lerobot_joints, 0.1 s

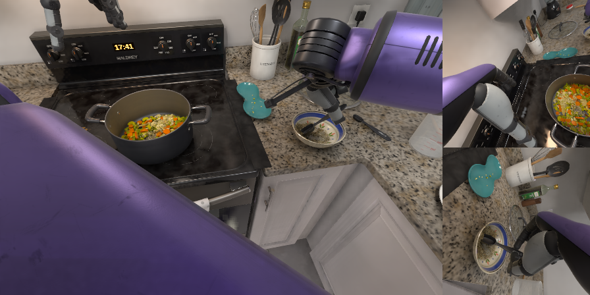R joints 99 1 -92 94 -135 96 -132, 775 79 113, 31 -51 -81, 86 51 1, 0, tips 29 62 196, 31 98 198, 11 79 109, -17 75 98, -39 73 89. L joints 10 70 52 118 83 -115 13, 462 750 312, 0 0 -100, -100 0 0, 168, tips 26 19 216, 37 -182 218, 7 -183 219, -22 -184 213, -49 -181 180. Torso joints 431. Camera 120 47 548, 56 40 -73, 57 -82 -1
{"right_j1.pos": 98.7, "right_j2.pos": 1.1, "right_j3.pos": -92.2, "right_j4.pos": 94.1, "right_j5.pos": -135.1, "right_j6.pos": 96.1, "right_j7.pos": -132.0, "right_grip.pos": 0, "right_thumb_x.pos": 29.0, "right_thumb_y.pos": 62.1, "right_thumb_z.pos": 195.8, "right_index_x.pos": 31.2, "right_index_y.pos": 97.9, "right_index_z.pos": 197.8, "right_middle_x.pos": 11.0, "right_middle_y.pos": 78.8, "right_middle_z.pos": 109.3, "right_ring_x.pos": -17.4, "right_ring_y.pos": 75.2, "right_ring_z.pos": 98.3, "right_little_x.pos": -38.9, "right_little_y.pos": 72.8, "right_little_z.pos": 89.3, "left_j1.pos": 10.0, "left_j2.pos": 70.4, "left_j3.pos": 52.0, "left_j4.pos": 117.7, "left_j5.pos": 83.1, "left_j6.pos": -114.6, "left_j7.pos": 12.9, "left_grip.pos": 100, "left_thumb_x.pos": 26.3, "left_thumb_y.pos": 18.5, "left_thumb_z.pos": 216.2, "left_index_x.pos": 36.8, "left_index_y.pos": -182.4, "left_index_z.pos": 218.3, "left_middle_x.pos": 7.0, "left_middle_y.pos": -183.0, "left_middle_z.pos": 219.2, "left_ring_x.pos": -21.9, "left_ring_y.pos": -184.0, "left_ring_z.pos": 212.7, "left_little_x.pos": -49.1, "left_little_y.pos": -180.8, "left_little_z.pos": 180.0, "t1.pos": 430.5}

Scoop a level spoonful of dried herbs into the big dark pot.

{"right_j1.pos": 96.0, "right_j2.pos": 6.0, "right_j3.pos": -88.4, "right_j4.pos": 96.2, "right_j5.pos": -133.3, "right_j6.pos": 91.0, "right_j7.pos": -130.3, "right_grip.pos": 0, "right_thumb_x.pos": 29.8, "right_thumb_y.pos": 67.4, "right_thumb_z.pos": 193.8, "right_index_x.pos": 32.3, "right_index_y.pos": 92.1, "right_index_z.pos": 195.1, "right_middle_x.pos": 11.0, "right_middle_y.pos": 78.9, "right_middle_z.pos": 109.3, "right_ring_x.pos": -17.8, "right_ring_y.pos": 75.7, "right_ring_z.pos": 98.7, "right_little_x.pos": -38.3, "right_little_y.pos": 72.9, "right_little_z.pos": 89.4, "left_j1.pos": 10.0, "left_j2.pos": 70.5, "left_j3.pos": 51.9, "left_j4.pos": 117.7, "left_j5.pos": 83.2, "left_j6.pos": -114.6, "left_j7.pos": 12.9, "left_grip.pos": 100, "left_thumb_x.pos": 26.2, "left_thumb_y.pos": 18.5, "left_thumb_z.pos": 216.2, "left_index_x.pos": 36.9, "left_index_y.pos": -182.3, "left_index_z.pos": 218.3, "left_middle_x.pos": 7.0, "left_middle_y.pos": -182.9, "left_middle_z.pos": 219.3, "left_ring_x.pos": -21.9, "left_ring_y.pos": -184.0, "left_ring_z.pos": 212.7, "left_little_x.pos": -49.1, "left_little_y.pos": -180.7, "left_little_z.pos": 180.0, "t1.pos": 430.0}
